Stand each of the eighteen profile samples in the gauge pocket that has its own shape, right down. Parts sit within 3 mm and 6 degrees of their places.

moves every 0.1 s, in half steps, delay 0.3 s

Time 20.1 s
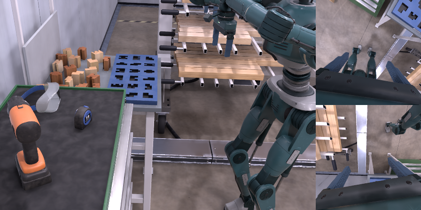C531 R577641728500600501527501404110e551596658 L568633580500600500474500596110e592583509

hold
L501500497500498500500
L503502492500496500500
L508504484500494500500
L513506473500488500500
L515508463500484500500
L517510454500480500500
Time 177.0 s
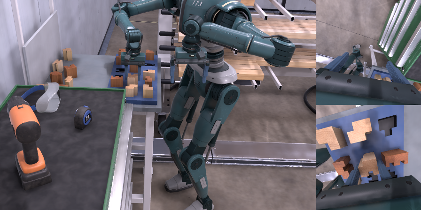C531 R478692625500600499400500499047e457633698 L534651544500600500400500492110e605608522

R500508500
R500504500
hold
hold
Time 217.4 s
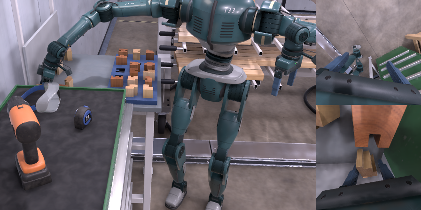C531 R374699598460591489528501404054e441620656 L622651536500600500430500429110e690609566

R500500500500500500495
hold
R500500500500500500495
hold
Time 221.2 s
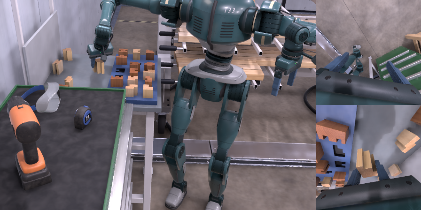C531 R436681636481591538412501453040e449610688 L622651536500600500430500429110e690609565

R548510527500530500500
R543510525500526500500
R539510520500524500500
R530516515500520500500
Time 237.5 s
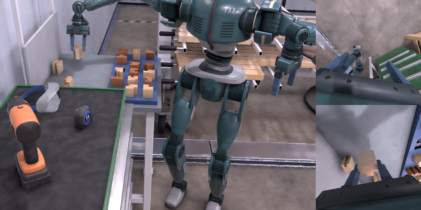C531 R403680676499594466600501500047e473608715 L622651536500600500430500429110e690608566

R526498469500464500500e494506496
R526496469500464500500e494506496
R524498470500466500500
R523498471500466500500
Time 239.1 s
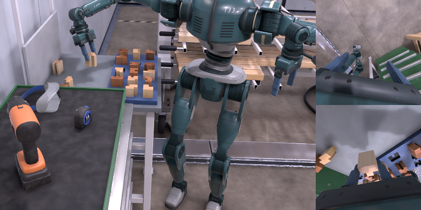C531 R425678649530594484545501589047e463609707 L622651536500600500430500429110e690608566

hold
R501500497500498500500
R510498487500484500500
R519498477500470500500
R521498474500466500500
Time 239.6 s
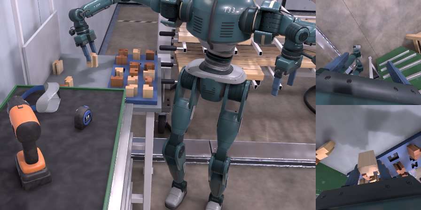C531 R426678648531594486540501592047e462609706 L622651536500600500430500429110e690608566

R521496474500466500500
R521496474500464500500
R521498474500464500500
R521500474500464500500
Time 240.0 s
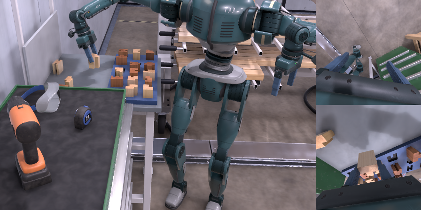C531 R429678644533594492522501598047e460609703 L622651536500600500430500429110e690608566

R521500472500464500500
R521498472500464500500
R519498473500466500500
R521498472500466500500
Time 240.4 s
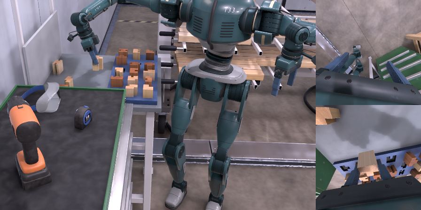C531 R434677638533594501494501600047e456609699 L622651536500600500430500429110e690608566

R521498472500464500500
R521498472500464500500
R521496474499466498500
R520498474500464500500
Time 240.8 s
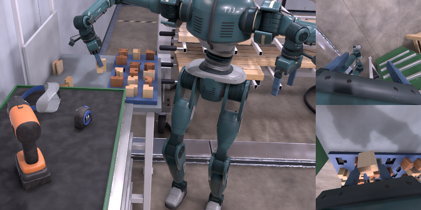C531 R439677632532594510468500595047e452609693 L622651536500600500430500429110e690608566

R519500473500464500500
R520500470500466500500
R520498470500466500500
R520498470500464500500
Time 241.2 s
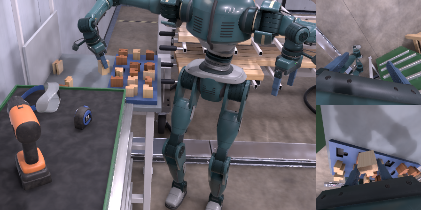C531 R444676626528594519443501582047e449610686 L622651536500600500430500429110e690608566

R520500470498464501500
R520502470498464501500
R520502470500464500500
R520502470502466499500
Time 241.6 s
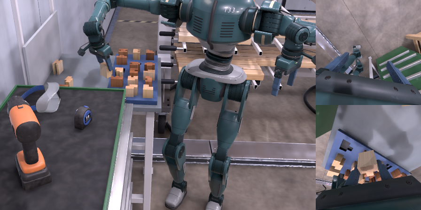C531 R448676619521594526422500563047e445611679 L622651536500600500430500429110e690608566

R518500471500466500500e489500459
R518500471499464498500e490496461
R516502471499466498500
R514504472500468500500
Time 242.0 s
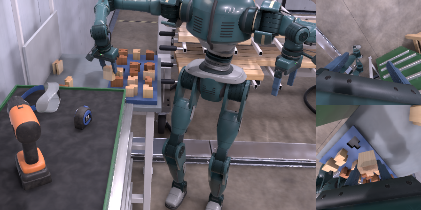C531 R453677613514594531408500540047e443613670 L622651536500600500430500429110e690608566

R513504475498472501500
R513510479500476500500
R510518483500480500500
R507532491
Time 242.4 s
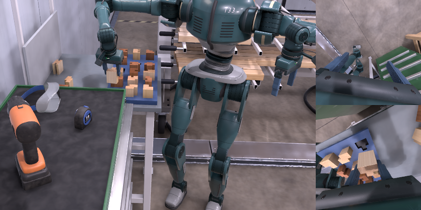C531 R456677606506594533401501514047e441613661 L622651536500600500430500429110e690608566

R504542498
R501542502500500500500
R500534500
R500524500
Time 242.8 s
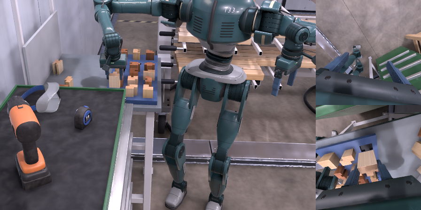C531 R459681603501594533400501500047e441614656 L622651536500600500430500429110e690608566

R498516501
R498508501
hold
R499500498
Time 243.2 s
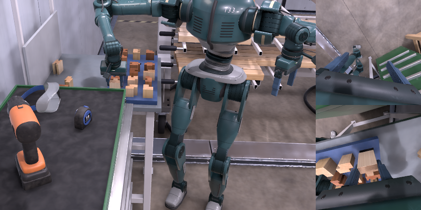C531 R459689603501594533400501500047e441617655 L622651536500600500430500429110e690608566

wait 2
R500502500
R500504500
R500508500
R499508498
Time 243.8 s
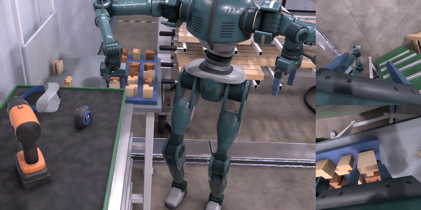C531 R459690603501594533400501500047e441617654 L622651536500600500430500429110e690608566

R502506499
R502502499
hold
hold
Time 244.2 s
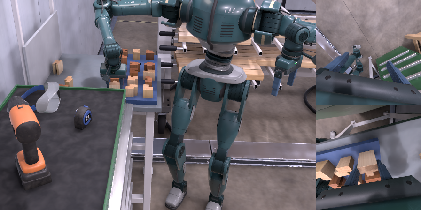C531 R458692603501594533400501500047e441617654 L622651536500600500430500429110e690608566

R498504501
R498508501
R498512501
R501512502
R501510502
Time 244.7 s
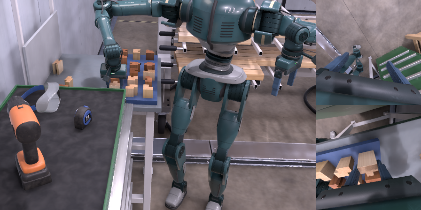C531 R459692603501594533400501500047e441618654 L622651536500600500430500429110e690608566

R500508500
hold
hold
R500500500500500500515
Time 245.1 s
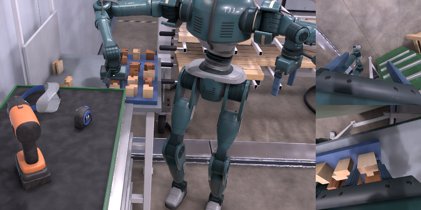C531 R459695603501594533400501500047e441618654 L622651536500600500430500429110e690608566

R500500500500500500508
hold
hold
hold
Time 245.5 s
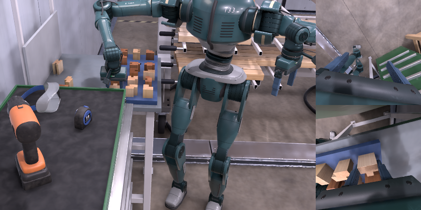C531 R459695603501594533400501500051e441619653 L622651536500600500430500429110e690608566

hold
R500484500
R498464501
R496452502498502501500
R492448501494504500510
R481456501487512501500
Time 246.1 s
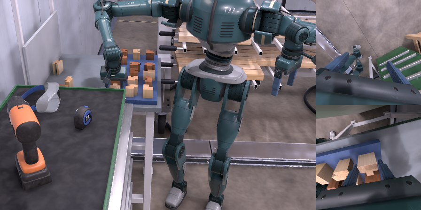C531 R458694603501594533400501500055e441618654 L622651536500600500430500429110e690608566

R473468503481520501511
R468476501479522502500
R468476501479522502500
R468476502482520503500
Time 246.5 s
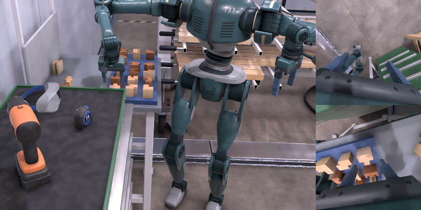C531 R456684603502596528400500505065e441615660 L622651536500600500430500429110e690608566

R470476502484518503500
R476480499484516504500
R480484500486514504500
R484486503490510502500
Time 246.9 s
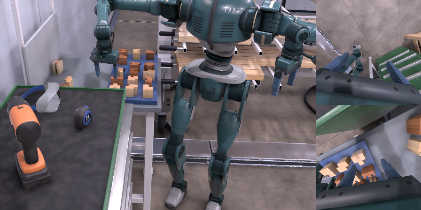C531 R449678604503599512402500521072e443612671 L622651536500600500430500429110e690608566

R486488504493508503500
R492494501494506502500
hold
hold
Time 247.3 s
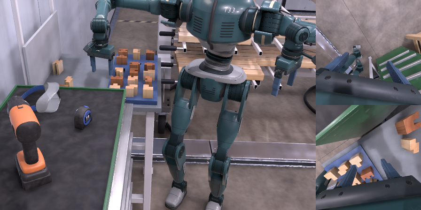C531 R444674604502600502405501531072e445611677 L622651536500600500430500429110e690608566

hold
B500501497
B502503487
B504506474
B507509461
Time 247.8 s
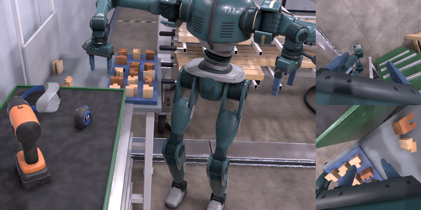C531 R443673604501600499406501534072e445611679 L622651536500600500430500429110e690608566

B509512450
B510514441
B511515434
B512516429
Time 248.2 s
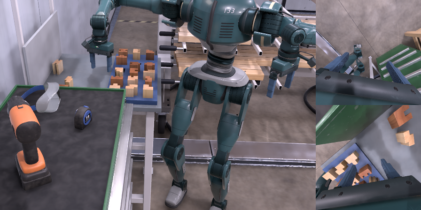C531 R443673611501600499409501541072e450611686 L615651530500600500425500434110e685608555

B512517427
B512517428
B511516432
B510514438
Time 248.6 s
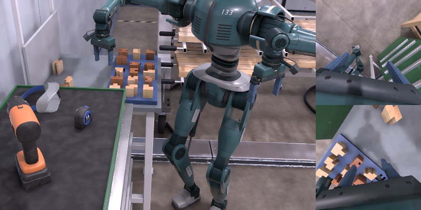C531 R443673631501600499418501558072e466611703 L597651517500600500413500451110e670608527

B509512447
B507510457
B505507469
B503504482
